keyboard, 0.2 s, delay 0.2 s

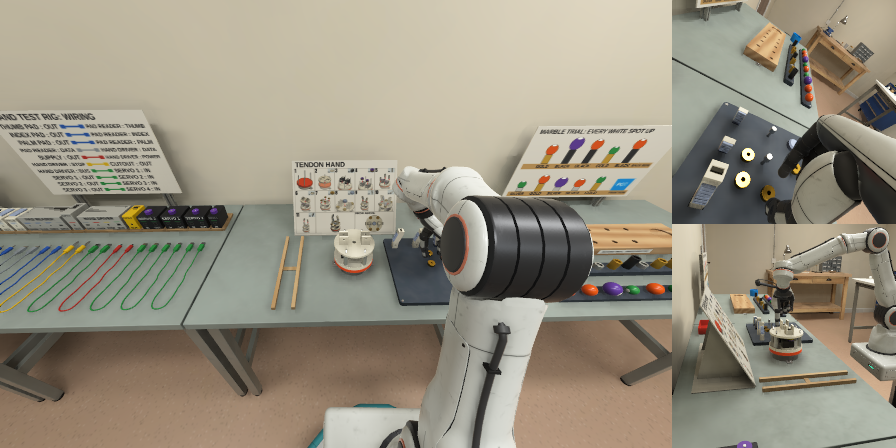R 337 565 544, -1 100 0, 97 1 -24, 19, tips 21 37 176, 22 92 178, 9 61 106, -14 57 94, -30 56 84. Base. Camera 620, 0 62 78, 100 0 0

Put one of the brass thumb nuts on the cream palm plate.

> f1 x1
